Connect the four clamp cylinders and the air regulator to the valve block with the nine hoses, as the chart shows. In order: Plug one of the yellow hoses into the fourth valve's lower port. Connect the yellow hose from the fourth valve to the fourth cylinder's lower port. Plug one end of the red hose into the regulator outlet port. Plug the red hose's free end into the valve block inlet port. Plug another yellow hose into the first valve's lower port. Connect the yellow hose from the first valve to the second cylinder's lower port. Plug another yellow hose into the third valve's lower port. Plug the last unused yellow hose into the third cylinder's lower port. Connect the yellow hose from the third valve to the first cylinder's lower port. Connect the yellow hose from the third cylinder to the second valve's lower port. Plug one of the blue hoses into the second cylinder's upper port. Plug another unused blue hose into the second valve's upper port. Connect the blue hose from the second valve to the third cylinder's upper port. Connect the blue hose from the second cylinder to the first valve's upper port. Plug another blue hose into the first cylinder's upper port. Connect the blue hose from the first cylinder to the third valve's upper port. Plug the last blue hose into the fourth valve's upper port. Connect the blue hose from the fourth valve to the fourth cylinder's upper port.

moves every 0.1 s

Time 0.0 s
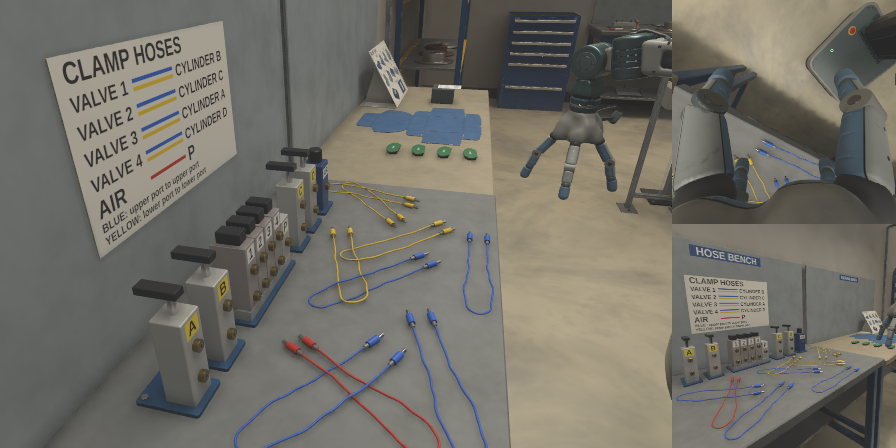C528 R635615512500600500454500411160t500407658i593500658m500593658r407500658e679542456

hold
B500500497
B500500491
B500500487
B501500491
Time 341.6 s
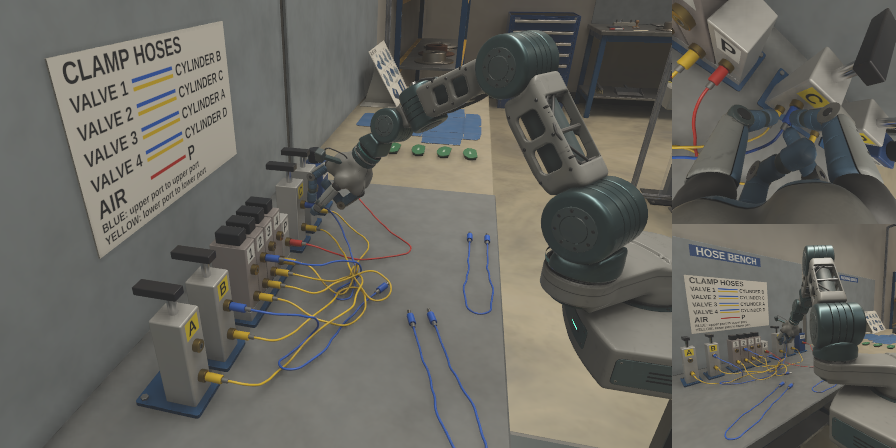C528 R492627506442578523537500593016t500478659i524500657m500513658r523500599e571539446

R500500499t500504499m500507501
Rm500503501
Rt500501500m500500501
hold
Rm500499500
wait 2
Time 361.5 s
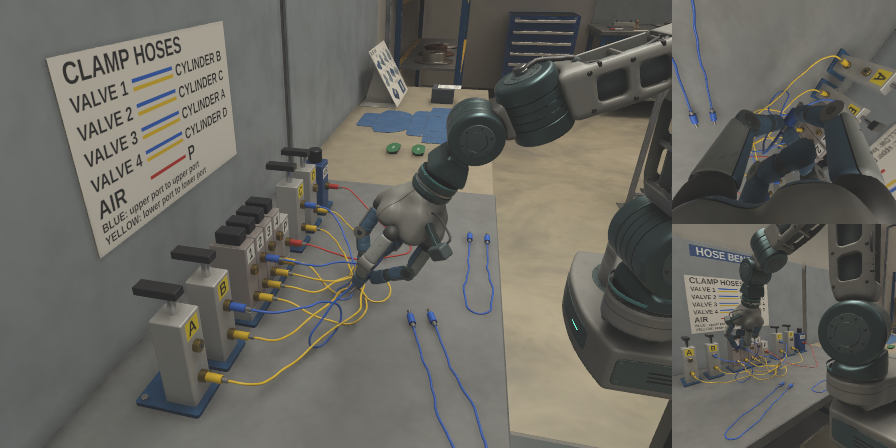C528 R512609409452586515433453557003t500487658i531500659m500509657r523500599e610524393

R476507526482533515500
R476508528480533515500
R477509528479532515500
R477511528479531515500
R476513528478531515500
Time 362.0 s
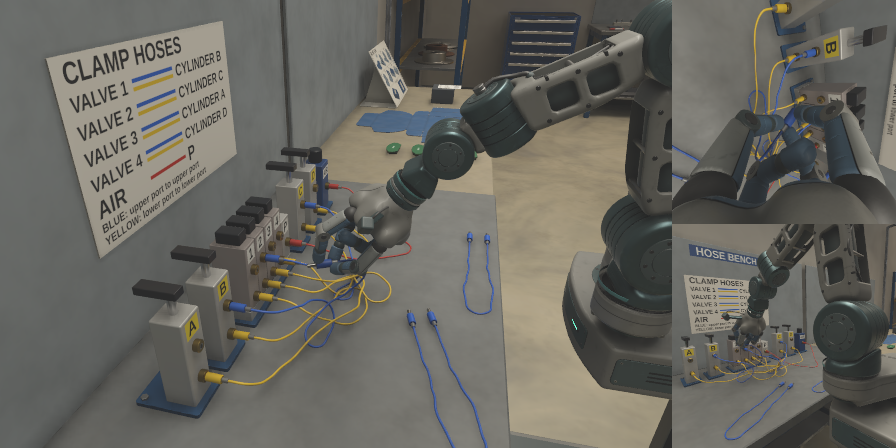C528 R499613423439578516489472595003t500487658i531500659m500509657r523500599e600525397

R472518529477530516500
R469522529478527515500
R470526523485518510500e461514516
R473525516492509506500
R480521509
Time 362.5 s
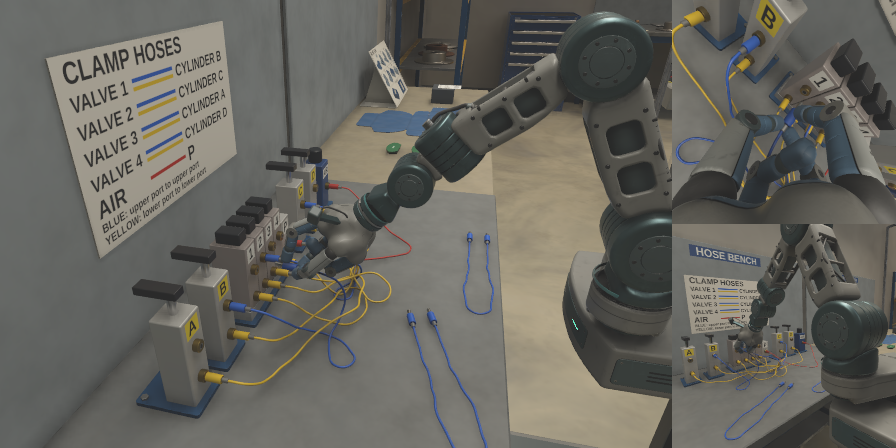C528 R484625433432571518525500597002t500487658i531500659m500509657r523500599e582530405

R487515506
R494508503
Rt500502500i497500500m500498498
R500500501t500503499i495500499m500497497
Rt500505498i495500499
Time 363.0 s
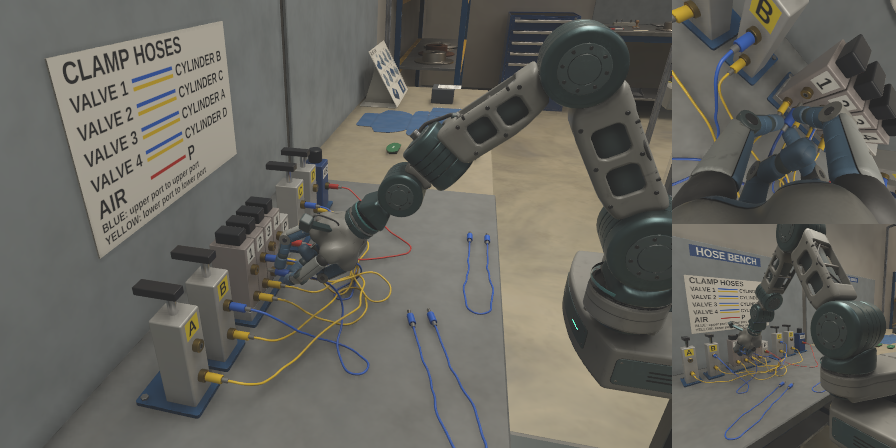C528 R481628434431571518525500597004t500487658i528500659m500510657r523500599e577532407

R500500501t500506497i495500499m500493495
Rt500507497i495500500m500490495
Rt500507496i495500499m500488494
hold
R498500501500500499500
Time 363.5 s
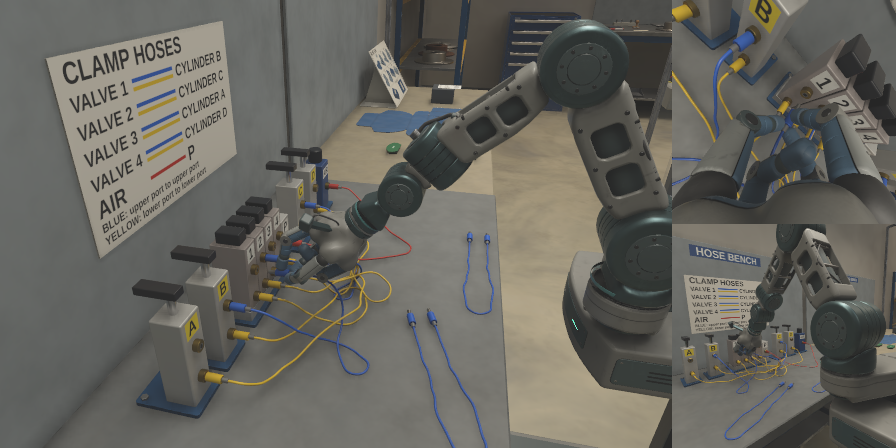C528 R481628434432571518525500597003t500488658i525500659m500510657r523500599e577532407

R493500502499500498500t500501500i496500499m500497499
R491500503499499498500i495500499m500495499
R493500502i494500499m500492498
R497499502500499499500t500504498i495500499m500490496
Rt500506497i495500499m500489494
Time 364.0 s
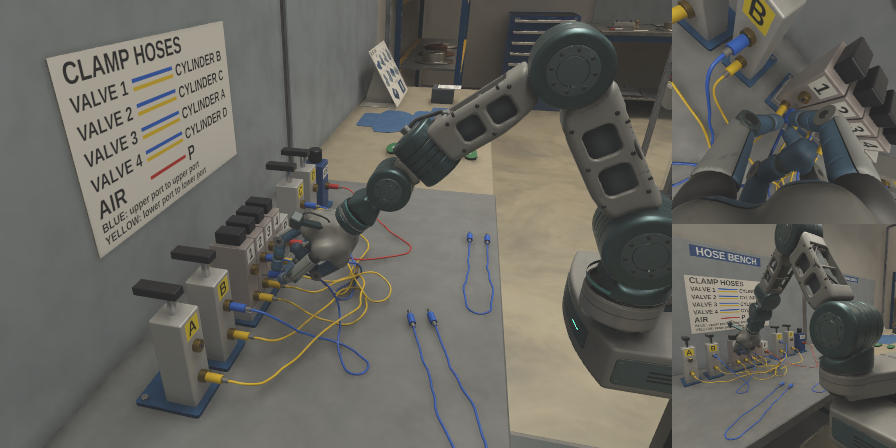C528 R478628435433573516524500597003t500486659i521500659m500509658r523500599e574533408

R499500500t500508496
hold
hold
R501500500501500505500
R501501500502500510500
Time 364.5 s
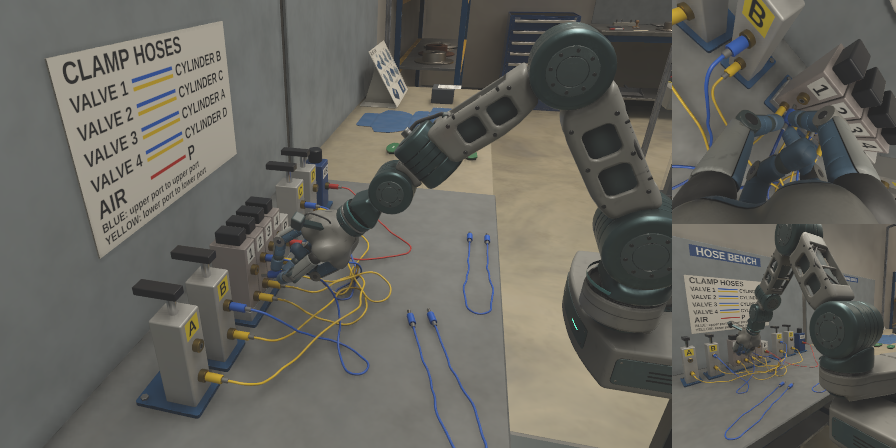C528 R478628435430569517524500597003t500487658i521500659m500509658r523500599e574533408

R502502500503500513500
R502501501504500513500
R502501501503499511500
R501500500502499507500
hold
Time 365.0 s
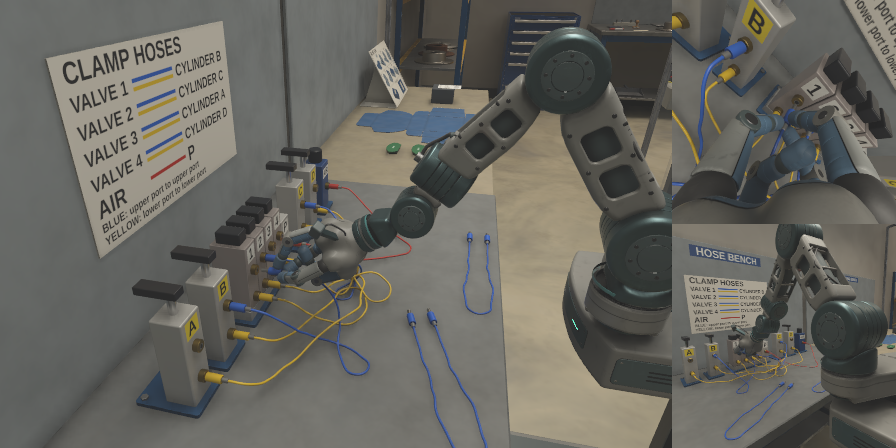C528 R479628436419555519523500597003t500487658i521500659m500509657r523500599e574535409

R500500500500500501500
hold
hold
hold
R499500500500501499500
